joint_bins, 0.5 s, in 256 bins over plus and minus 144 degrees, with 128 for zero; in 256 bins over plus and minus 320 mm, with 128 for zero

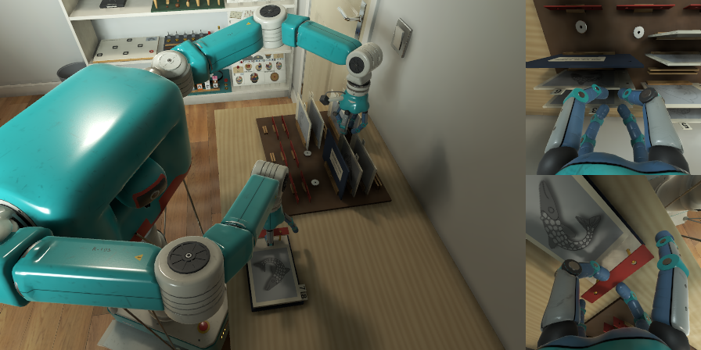R joints 97 11 -87 83 94 -76 -27, 381 74 815, -2 -1 -100, -47 88 0, 17, tips 0 -16 111, 76 0 122, 0 14 111, -76 0 122. L joints 82 77 -75 84 100 -88 8, 512 432 924, 0 -1 -100, -96 28 0, 23, tips 0 18 123, 19 0 123, 0 -18 123, -18 0 123. Torso joints 362. Base. Camera 526 -369 1549, -22 64 -74, 94 33 0

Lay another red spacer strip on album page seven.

128 128 128 128 128 128 128 5 128 128 128 128 128 128 128 128 127 128 128 128 128 128 128 128 128 128 128 46 128 128 128 128 128 128 128 128 128 128 128 128 128 128 128 128
